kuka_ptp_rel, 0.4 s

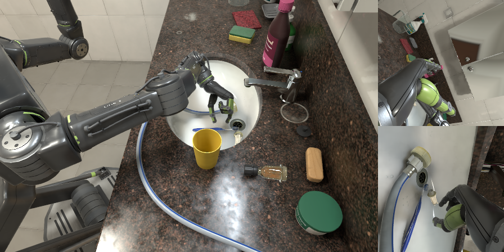R joints 90 12 -119 57 65 -103 67, 559 -269 767, -51 -53 -67, 76 -64 -7, 17, tips 15 24 124, 15 69 126, 6 43 74, -10 40 66, -22 39 60. L joints 58 19 4 122 66 -84 109, 454 119 1216, 11 -98 17, -98 -8 19, 96, tips 15 12 123, 21 -106 124, 4 -106 125, -13 -107 122, -28 -104 102. Torso joints 280. Camera 138 -654 1463, 36 50 -79, 77 -63 -5

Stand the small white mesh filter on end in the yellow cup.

R: PTP_REL {A1 -1.45, A2 -0.43, A3 1.09, A4 -2.20, A5 -1.57, A6 0.07, A7 -1.43}
R: GRIP(17.8)
L: PTP_REL {A1 -0.22, A2 -0.01, A3 0.04, A4 0.06, A5 0.00, A6 0.08, A7 -0.11}
SET_torso({t1 1.0})
